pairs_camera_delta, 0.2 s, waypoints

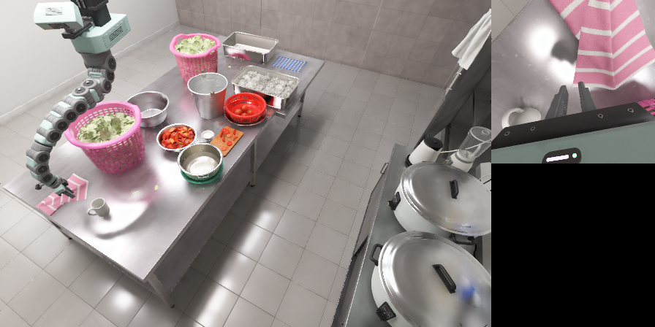R -1072 190 1686, 9 50 86, -58 -67 46, 23. Base. Camera 2255, 0 -67 -74

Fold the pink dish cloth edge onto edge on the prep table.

position x=+5 y=+2 z=+18 rotation rx=-1.0 ry=+3.8 rz=+2.7 | base forward=+0 left=+0 turn_left=+0.0
